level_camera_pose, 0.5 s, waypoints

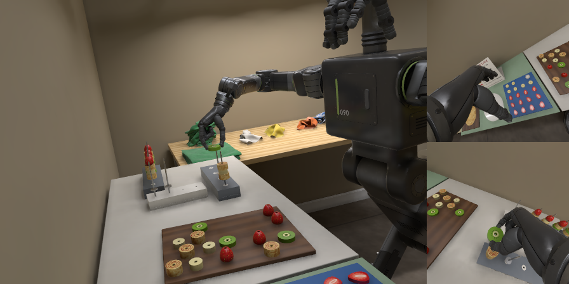R -36 284 1140, 7 93 -37, -98 0 -21, 22, tips 15 22 124, 15 73 125, 6 45 62, -10 43 56, -22 42 51. L 232 -4 560, 0 100 0, 93 0 36, 96, tips 15 12 123, 21 -106 124, 4 -106 125, -13 -107 122, -28 -104 102. Base. Camera 480, -3 23 97, 99 13 0
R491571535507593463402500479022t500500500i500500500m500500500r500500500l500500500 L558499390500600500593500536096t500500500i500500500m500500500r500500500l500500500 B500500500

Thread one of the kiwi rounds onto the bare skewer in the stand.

R491572556501593463400500496007t501512497i501487497
